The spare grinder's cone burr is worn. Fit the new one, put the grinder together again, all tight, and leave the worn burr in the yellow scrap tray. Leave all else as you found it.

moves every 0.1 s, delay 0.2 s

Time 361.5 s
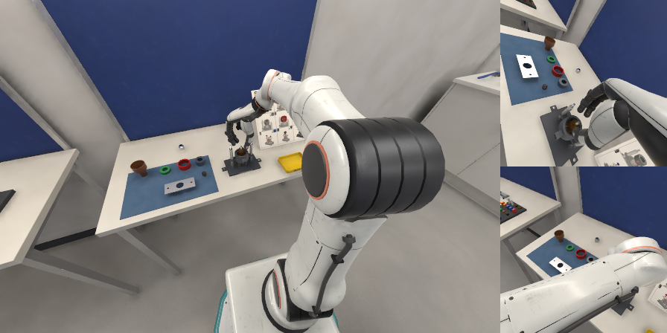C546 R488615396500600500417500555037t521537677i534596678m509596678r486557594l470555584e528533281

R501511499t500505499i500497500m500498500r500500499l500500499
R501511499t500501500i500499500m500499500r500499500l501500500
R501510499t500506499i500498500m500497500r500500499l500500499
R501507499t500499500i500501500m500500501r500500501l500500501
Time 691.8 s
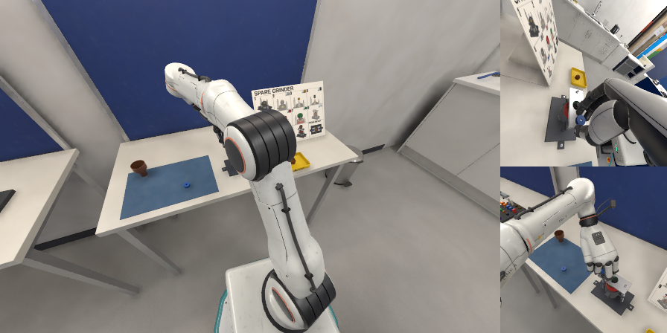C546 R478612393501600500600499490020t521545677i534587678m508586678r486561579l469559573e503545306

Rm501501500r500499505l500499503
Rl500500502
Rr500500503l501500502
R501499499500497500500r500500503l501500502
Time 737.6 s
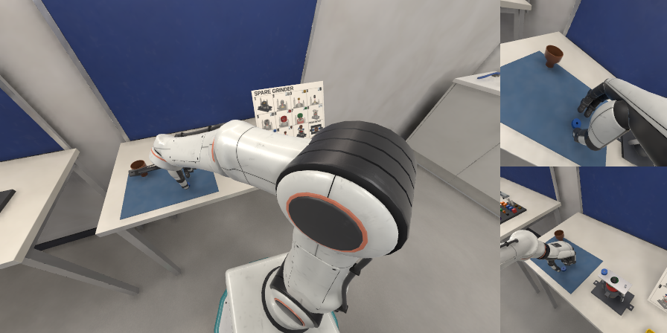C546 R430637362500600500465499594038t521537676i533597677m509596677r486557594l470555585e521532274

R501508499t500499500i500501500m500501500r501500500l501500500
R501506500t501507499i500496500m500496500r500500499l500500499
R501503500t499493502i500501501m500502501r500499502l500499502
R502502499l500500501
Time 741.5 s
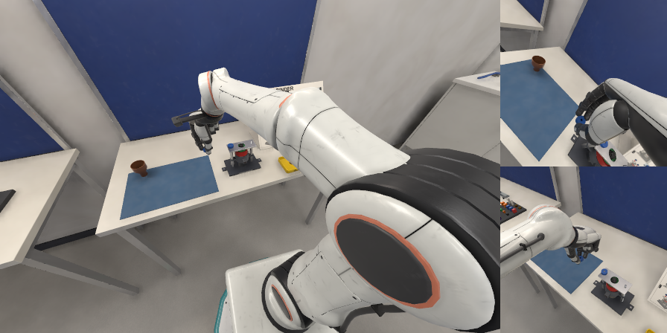C546 R457604378499600500441499581015t522548676i534585678m508586678r486561579l469559572e531532264

R536499519500489500500
R536500519500490500500
R535500518500490499500
R536499518500489499500
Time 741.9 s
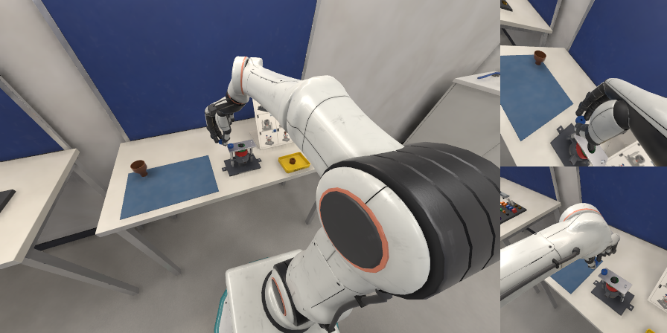C546 R472601386499600500429499570015t522549676i534585678m508586678r486561579l469559572e530532268

R537500518500489500500
R537500519500489500500
R535502519499490499500
R527508514499492499500
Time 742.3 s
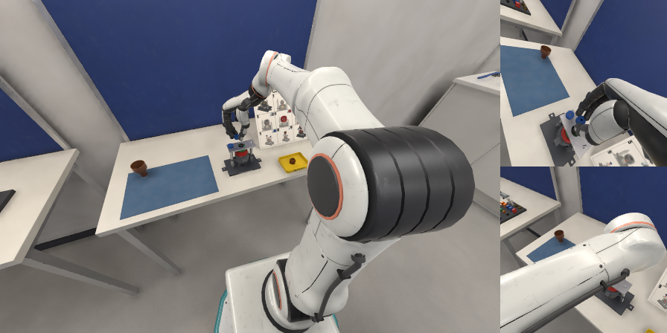C546 R486601393499600500419499559015t522549676i534585678m508586678r486561579l469559572e529532277

R519514508500495499500
R510515503500498499500
R503512499
R500507498
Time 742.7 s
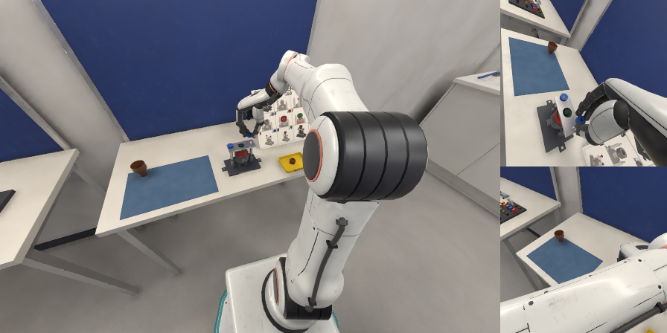C546 R499605400498600500412499547015t522549676i534585678m508586678r486561579l469559572e530534286

Ri498489496m500491496
hold
hold
hold
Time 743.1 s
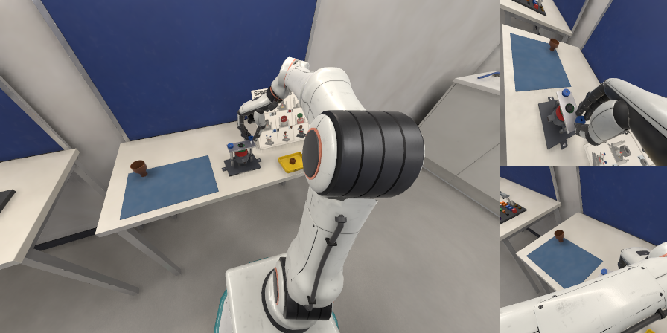C546 R500608400499600500412499547015t522549676i534585678m508586678r486561579l469559572e530534287

hold
R500499499
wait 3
R500500498
hold
R501500498
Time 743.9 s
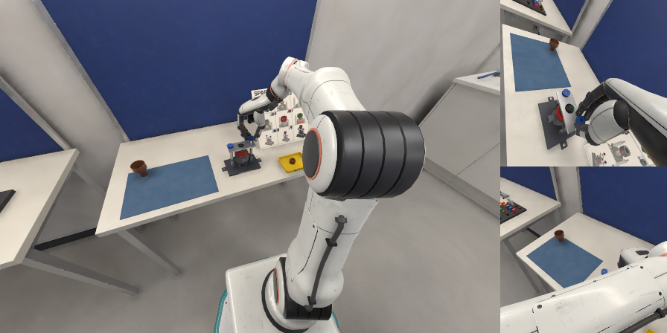C546 R500608400499600500412500547015t521548676i534584678m509585677r486561579l469559572e530534287

R501500498
hold
hold
hold
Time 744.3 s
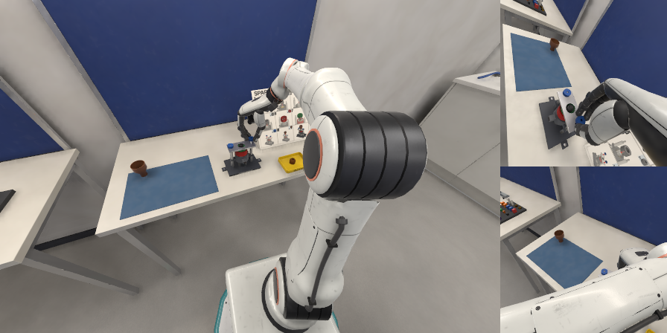C546 R500609400499600500412499547015t521548676i534584678m509585677r486561579l469559572e530534287

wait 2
R500500498
hold
R500500499
R500500499
R500501499
hold
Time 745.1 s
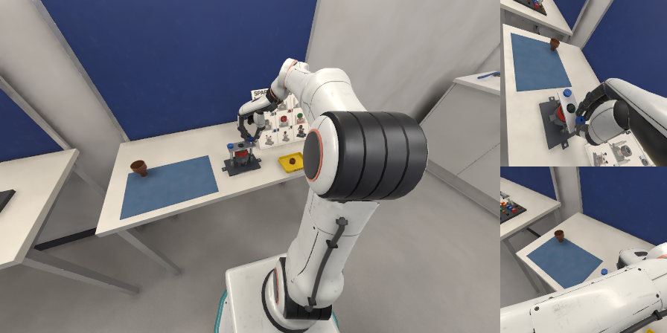C546 R500609400499600500412499547015t521548676i534584678m509585677r486561579l469559572e530534286

R501501499
R501502499
hold
hold
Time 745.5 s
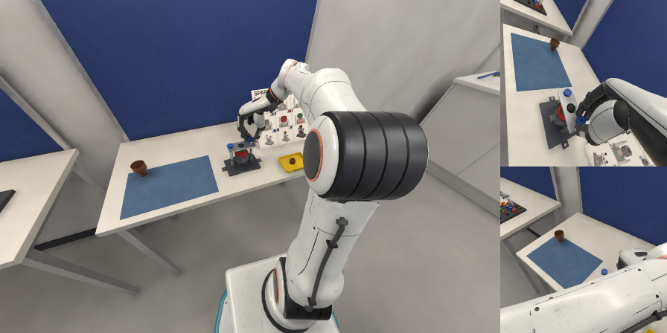C546 R500609400499600500412499547015t521548676i534584678m509585677r486561579l469559572e530534286

hold
R501501499
hold
hold
R502500500
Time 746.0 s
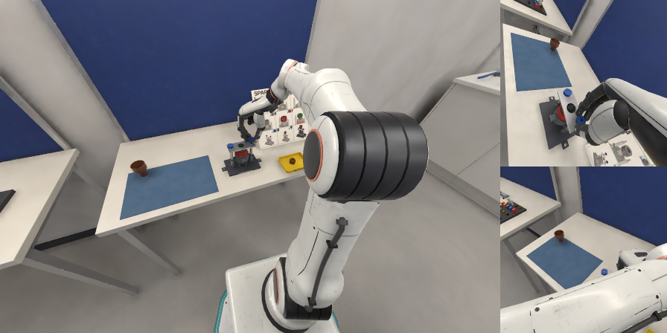C546 R500609400499600500412499547015t521548676i534584678m509585677r486561579l469559572e530534286

hold
hold
hold
hold
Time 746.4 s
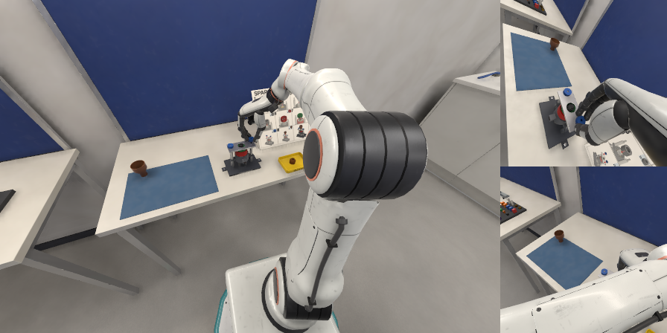C546 R501609400499600500412499547015t521548676i534584678m509585677r486561579l469559572e530534286

hold
R500499498
Rm500493498
R500499498
R500500498
R499500498
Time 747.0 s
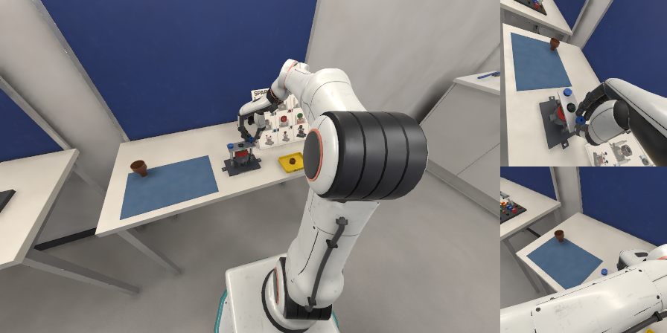C546 R500609400499600500412499547015t521548676i534584678m509585677r486561579l469559572e530534286

hold
R499500498
R500501498
hold
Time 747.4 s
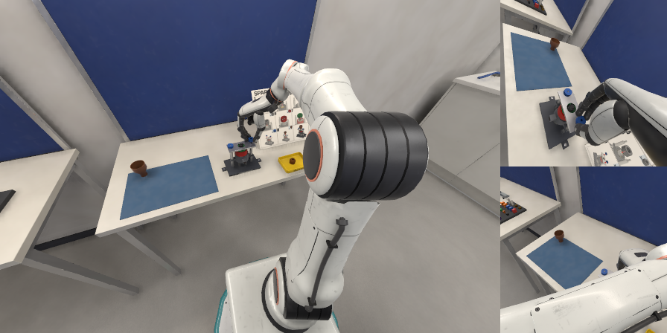C546 R500610400499600500412499547015t521548676i534584678m509586678r486561579l469559572e530534286

R500501499
hold
R500501498t503518495m500491497
R500501498
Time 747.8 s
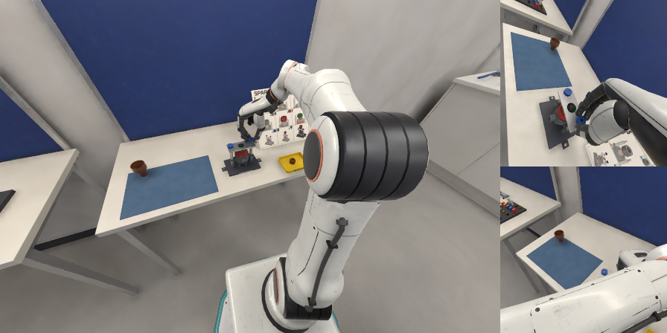C546 R500610400499600500412499547015t521548676i534584678m509586678r486561579l469559572e530534286

hold
hold
R500501498
R500502498
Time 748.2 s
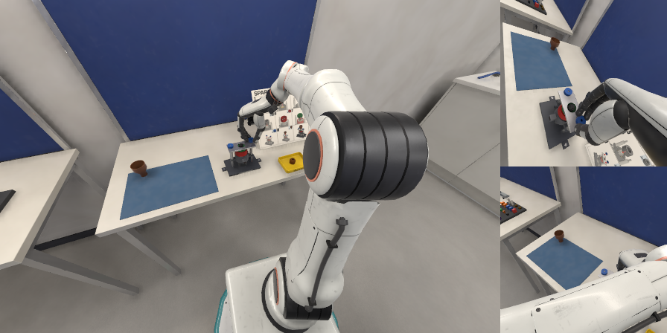C546 R500610400499600500412499547015t521548676i534584678m509586678r486561579l469559572e530534286

R499502498
R499502498
R499502498
Rt504518494m499492496
